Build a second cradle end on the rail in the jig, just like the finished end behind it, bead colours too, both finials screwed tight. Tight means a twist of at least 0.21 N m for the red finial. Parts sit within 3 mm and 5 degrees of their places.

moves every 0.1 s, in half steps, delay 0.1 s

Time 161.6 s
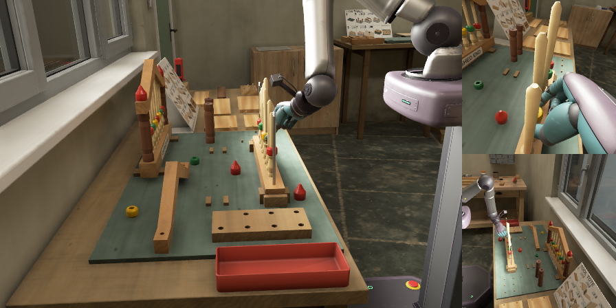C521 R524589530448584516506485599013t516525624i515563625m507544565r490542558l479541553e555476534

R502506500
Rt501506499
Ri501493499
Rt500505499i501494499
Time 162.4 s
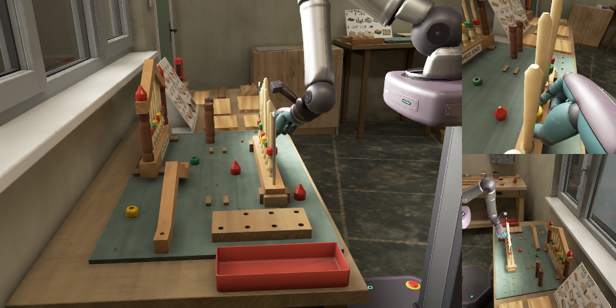C521 R524594530448584516506485599014t517525624i515564626m507544565r490542558l479541553e553478534

hold
Rt499500500i500504499m500500502r500500502l500499502
Rm500501504
Rt498502500m499500506
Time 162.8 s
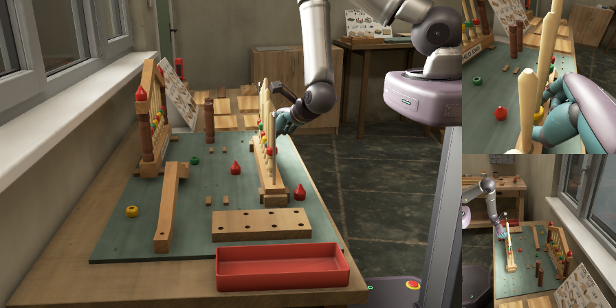C521 R524594530448584516506485599020t517521624i515568626m507544566r490542559l479541553e553479534

Rm499500506r500500502l500500502
Rm500500502
Rm500500502r500500502
R504496500m500500502r500500502l500500502
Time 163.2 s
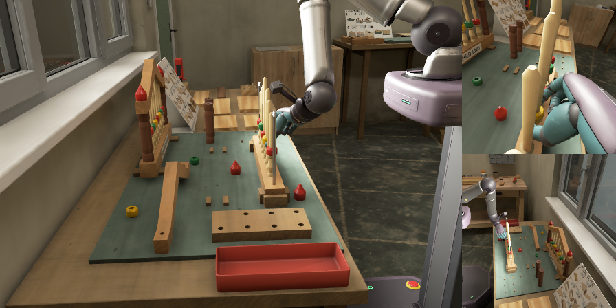C521 R524594530448584516506485599020t515523624i515571625m506544572r490542562l478540556e553479534

R512484499
R524468495r500500502l500500502
R541446490e532452499
R553426482r500499501e546434494
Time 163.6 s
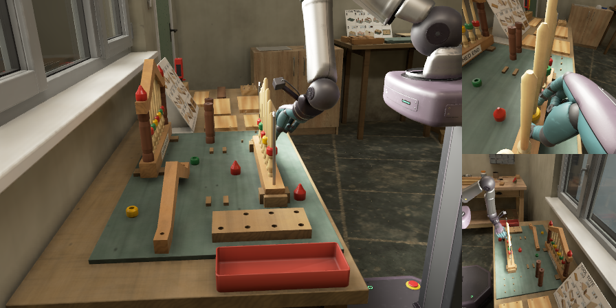C521 R527590529448584516506485599020t515523624i515571625m506544574r490542564l478540558e554476534

R553406476r500499501l501499501e565414487
R543394472e583398476
R520386467498496500500r500499501e603390471
R494384462498490498500e622392468
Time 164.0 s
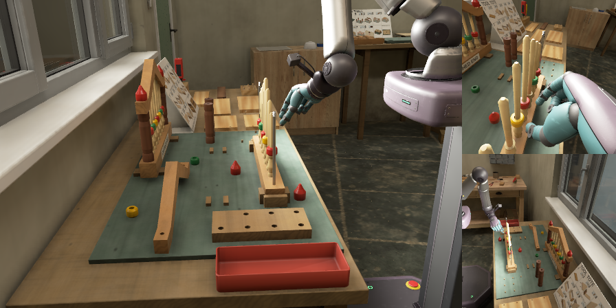C521 R535574525448584516506485599020t515523624i515571625m506544574r490541565l479539559e564463532

R462390458494480498500e628404470
R436402455492470496500t500499500i500501500e619424474
R412426458490462496500e587452488
R396450459490456496500t500498500i500501500e548480502
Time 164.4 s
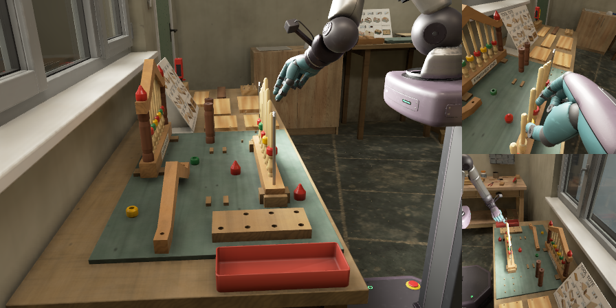C521 R528556517448585507493488599020t515522624i515571625m506544574r490540566l479539560e585445527

R388476465490454496500t500499500e507504520
R383494467490454494500t500498500i500502500e478522533
R379514468492454494500e454538544
R377528470492454494500t500498500e438552549
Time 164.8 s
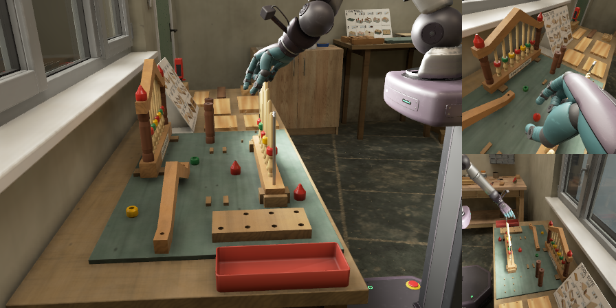C521 R509552510453587488467495594023t515521624i516573625m506544574r490540566l479539560e590444529

R377542474492454494500e428564551
R381552476492456492500t500498500i499502500e424572548
R381560476492456492500e418580542
R381566476494456492500t500498500e416588534
